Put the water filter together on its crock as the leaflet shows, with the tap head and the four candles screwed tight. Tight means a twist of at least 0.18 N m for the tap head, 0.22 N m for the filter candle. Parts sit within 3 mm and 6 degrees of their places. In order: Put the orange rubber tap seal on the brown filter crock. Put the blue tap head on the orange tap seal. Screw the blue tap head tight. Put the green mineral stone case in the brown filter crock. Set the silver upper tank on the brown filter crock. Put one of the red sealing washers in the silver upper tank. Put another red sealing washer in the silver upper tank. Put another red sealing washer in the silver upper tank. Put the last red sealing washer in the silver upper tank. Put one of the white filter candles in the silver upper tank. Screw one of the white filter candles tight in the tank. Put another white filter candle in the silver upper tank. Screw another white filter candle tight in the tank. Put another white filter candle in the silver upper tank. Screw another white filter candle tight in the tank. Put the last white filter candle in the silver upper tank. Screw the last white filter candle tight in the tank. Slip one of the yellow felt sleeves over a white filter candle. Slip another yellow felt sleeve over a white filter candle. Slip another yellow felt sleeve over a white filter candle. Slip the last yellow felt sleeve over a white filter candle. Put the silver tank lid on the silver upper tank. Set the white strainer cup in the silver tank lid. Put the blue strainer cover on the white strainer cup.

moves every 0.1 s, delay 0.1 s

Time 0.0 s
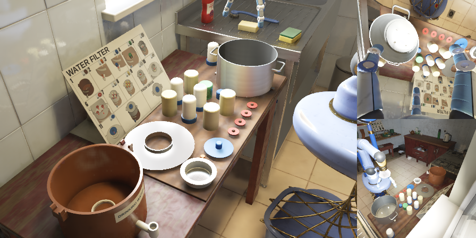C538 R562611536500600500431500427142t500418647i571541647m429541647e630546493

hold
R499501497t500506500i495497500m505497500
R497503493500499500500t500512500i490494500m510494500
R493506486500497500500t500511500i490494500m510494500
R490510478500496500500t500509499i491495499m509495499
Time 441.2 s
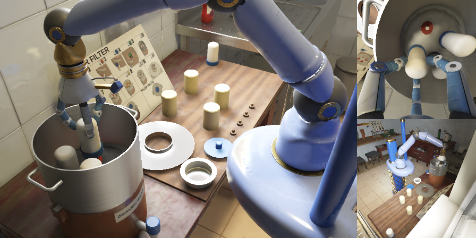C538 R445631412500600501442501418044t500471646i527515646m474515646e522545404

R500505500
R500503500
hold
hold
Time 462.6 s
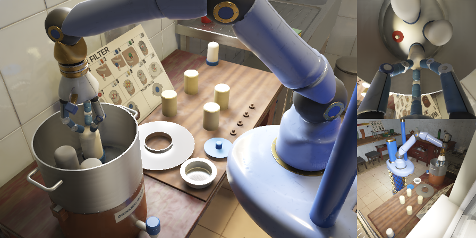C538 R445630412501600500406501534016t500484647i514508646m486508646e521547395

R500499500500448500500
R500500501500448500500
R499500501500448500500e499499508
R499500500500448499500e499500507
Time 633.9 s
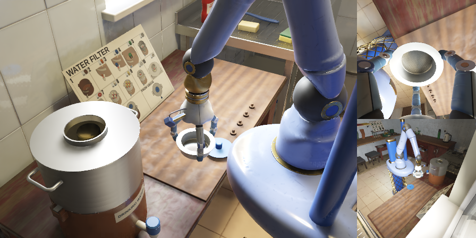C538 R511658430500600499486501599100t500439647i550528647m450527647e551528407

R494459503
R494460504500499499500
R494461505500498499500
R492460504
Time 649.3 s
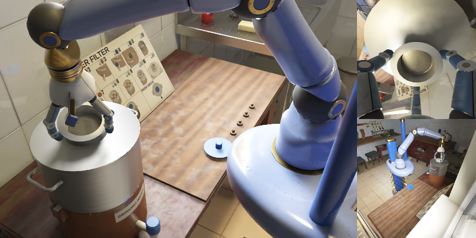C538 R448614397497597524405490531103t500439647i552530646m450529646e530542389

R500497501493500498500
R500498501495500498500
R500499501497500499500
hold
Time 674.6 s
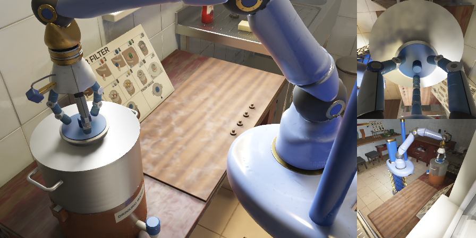C538 R447613397500600501455499589056t500463647i531518647m469518647e528542393

R501481501499500500500t500483500i516509499m484509499
R501479501t500483500i516509499m484509499
R502477502t500485499i514508499m486508499
R504476503t500490500
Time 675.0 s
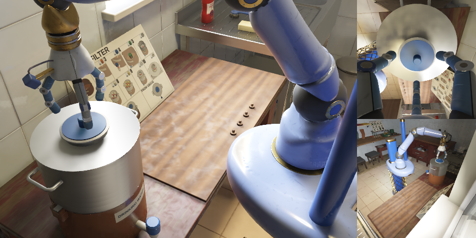C538 R448605398500600501455500589099t500442647i549529647m450529647e529541394

R510479508499500500500i505503500
R518483515t500499500m498501500
R527490521
R531497525e528484507
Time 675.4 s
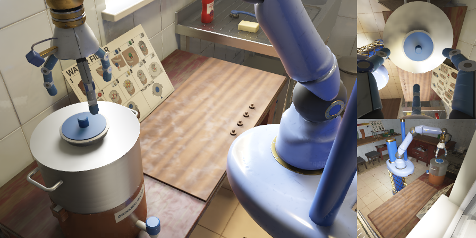C538 R452596401500600500455500589120t500432647i559534647m442534646e534537396

R533500528
R534501528
R534500528
R534498528
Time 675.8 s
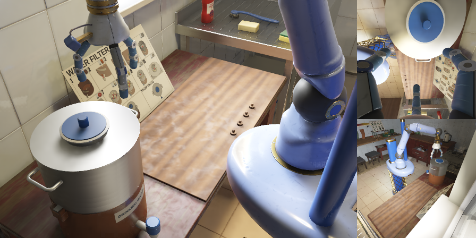C538 R466596413500600499455500589120t500432647i559534647m441534646e547530401

R533496527
R532496527
R528497524
R524498521
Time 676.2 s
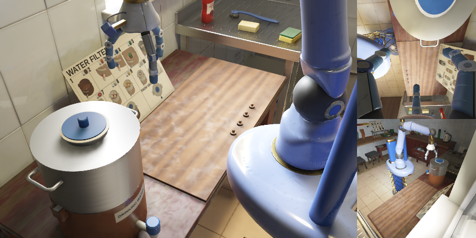C538 R481595425500600499455500589120t500432647i559534647m441534646e560526407

R517498515
R510499508
R504500503
hold
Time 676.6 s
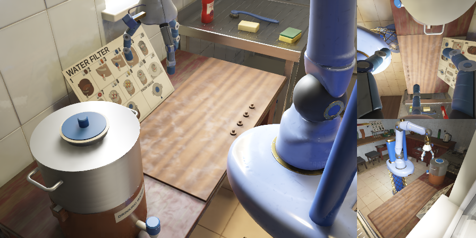C538 R489594432500600500455500589120t500432647i559534647m441534646e567525410

hold
hold
hold
hold
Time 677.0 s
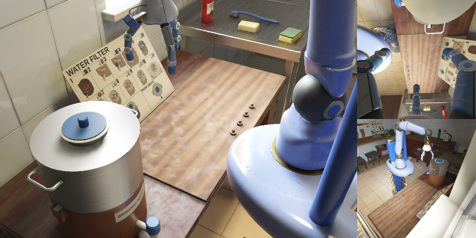C538 R489594432500600500455500589120t500432647i559534647m441534646e567525410

hold
hold
hold
hold
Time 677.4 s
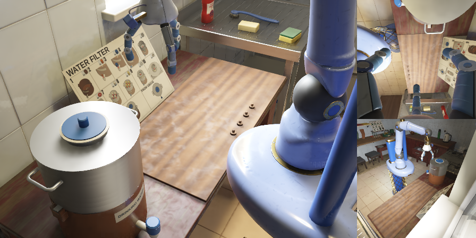C538 R489594432500600500455500589120t500432647i559534647m441534646e566525410

done
